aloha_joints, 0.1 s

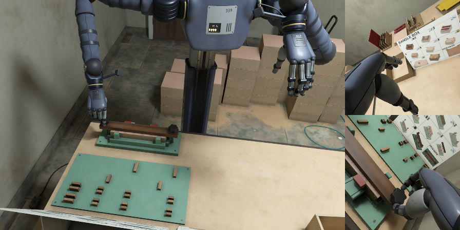R joints 68 111 -120 113 54 -4 22, 278 -507 104, 0 1 -100, 100 8 0, 22, tips 15 22 124, 14 73 125, 6 45 69, -10 41 62, -21 40 56. L joints 77 14 -44 97 40 -115 51, 576 61 463, 0 0 -100, -100 0 0, 96, tips 15 12 123, 21 -106 124, 4 -106 125, -13 -107 122, -28 -104 102. Torso joints 795. Base. Camera 1207 -366 902, -75 13 -65, 14 99 3
[1.348, 0.245, -0.775, 1.695, 0.700, -2.007, 0.889, 1.00, 0.015, 0.012, 0.123, 0.021, -0.106, 0.124, 0.004, -0.106, 0.125, -0.013, -0.107, 0.122, -0.028, -0.104, 0.102, 1.191, 1.931, -2.090, 1.978, 0.944, -0.077, 0.390, 0.23, 0.015, 0.022, 0.124, 0.014, 0.073, 0.125, 0.006, 0.045, 0.069, -0.010, 0.041, 0.062, -0.021, 0.040, 0.056, 0.795, 0.000, 0.000, 0.000]

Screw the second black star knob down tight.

[1.348, 0.244, -0.775, 1.694, 0.700, -2.006, 0.889, 1.00, 0.015, 0.012, 0.123, 0.021, -0.106, 0.124, 0.004, -0.106, 0.125, -0.013, -0.107, 0.122, -0.028, -0.104, 0.102, 1.195, 1.932, -2.091, 1.978, 0.944, -0.080, 0.392, 0.26, 0.008, 0.020, 0.124, 0.022, 0.074, 0.125, 0.006, 0.045, 0.068, -0.010, 0.041, 0.062, -0.021, 0.040, 0.055, 0.795, 0.000, 0.000, 0.000]
